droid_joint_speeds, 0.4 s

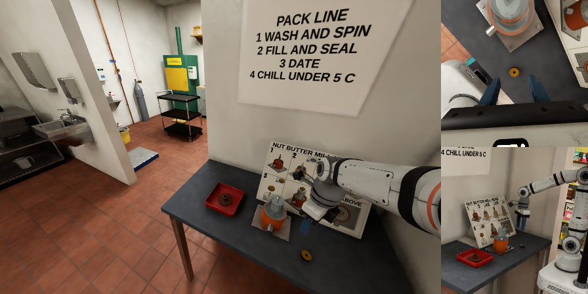R joints -12 -6 126 0 60 -49, 389 68 149, 0 0 -100, 87 -49 0, 53. Torso joints 433. Base. Camera 4 192 609, 76 40 -51, 47 -89 0

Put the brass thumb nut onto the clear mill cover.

[0.10, 0.02, 0.21, 0.02, -0.23, -0.73, 0.58, 0.000, 0.000, 0.000, 0.000]
